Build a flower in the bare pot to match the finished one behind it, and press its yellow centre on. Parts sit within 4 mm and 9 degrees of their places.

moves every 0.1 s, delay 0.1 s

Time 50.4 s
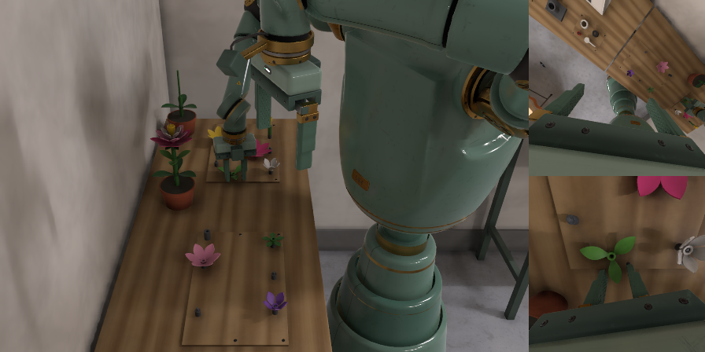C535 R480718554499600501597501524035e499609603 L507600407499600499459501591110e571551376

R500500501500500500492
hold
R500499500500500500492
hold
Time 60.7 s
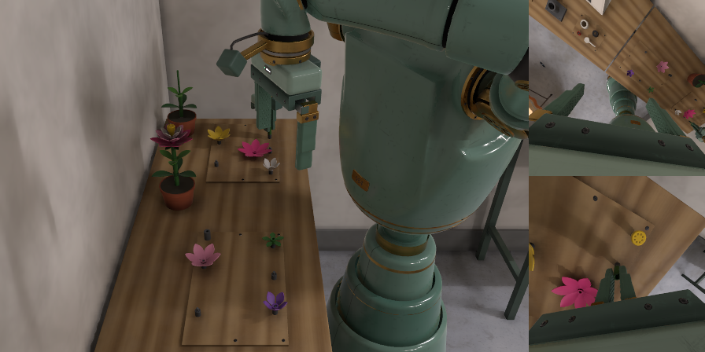C535 R505712616500600500576500565011e537589621 L507600407499600499459501591110e571551376

R500476499
R502477500
R501486501
hold
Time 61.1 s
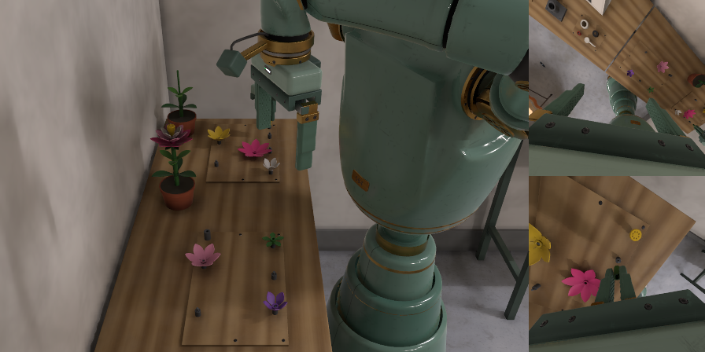C535 R504702615499600500576500565011e543584621 L507600407499600499459501591110e571551376

hold
hold
R489492500500503500500
R476485501501507501500
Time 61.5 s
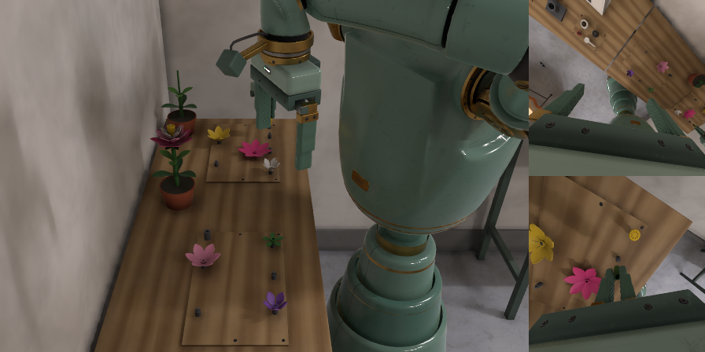C535 R504702616500600500576500565011e543583621 L507600407499600499459501591110e571551376

R465479500501510500500
R458475498501511500500
R455473498501512500500
R455472500501513501500
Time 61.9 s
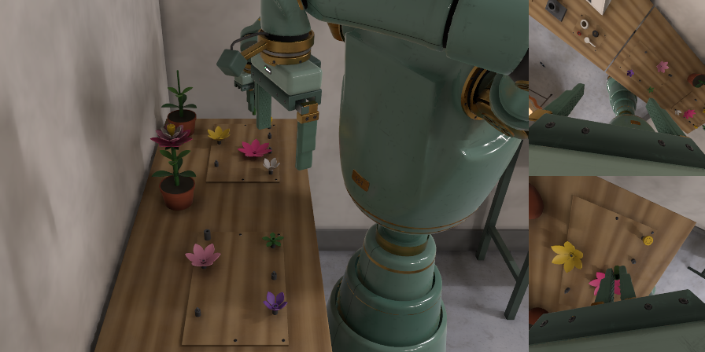C535 R487692616499600502585500552011e538583621 L507600407499600499459501591110e571551376

R455472502501513501500e484506498
R456472504502512500500e481508497
R457472503502512500500e479508496
R458472500502513501500
